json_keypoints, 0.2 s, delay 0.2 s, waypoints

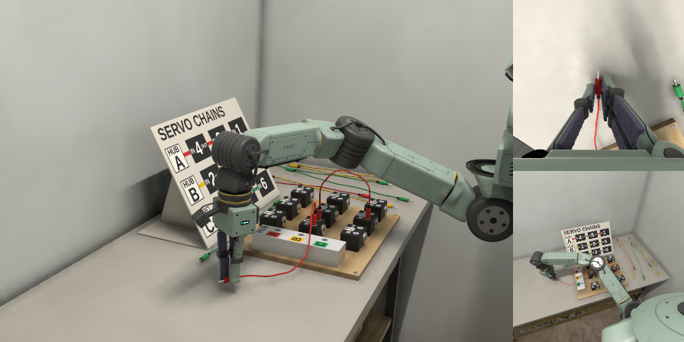R 659 445 41, 1 0 -100, 82 -58 0, 10. Base. Camera 175 1448 604, 38 -87 -30, -91 -41 3
{"arm": {"points": [658.8, 444.9, 160.6, 647.2, 453.9, 40.5, 671.8, 436.6, 40.6]}, "base": [0.0, 0.0, 0.000]}

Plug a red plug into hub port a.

{"arm": {"points": [663.8, 435.6, 161.3, 653.9, 446.3, 41.4, 673.3, 425.7, 41.3]}, "base": [-0.3, -0.4, 0.000]}
